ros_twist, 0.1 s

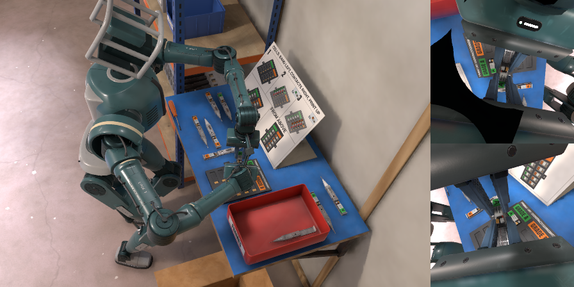R 449 -119 91, -2 74 -67, 100 2 0, 20. L 448 -94 123, 0 0 -100, -100 -3 0, 15. Base. Camera 364 -1040 1378, -1 62 -79, 99 8 6

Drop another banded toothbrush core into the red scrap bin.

right_twist: {linear: {x: 0.000, y: 0.000, z: 0.000}, angular: {x: 0.00, y: 0.00, z: 0.00}}
right_gripper: {position: 0.000}
left_twist: {linear: {x: -0.004, y: -0.002, z: 0.012}, angular: {x: 0.00, y: 0.00, z: 0.00}}
left_gripper: {position: 0.000}
cmd_vel: {linear: {x: 0.000, y: 0.000}, angular: {z: 0.00}}
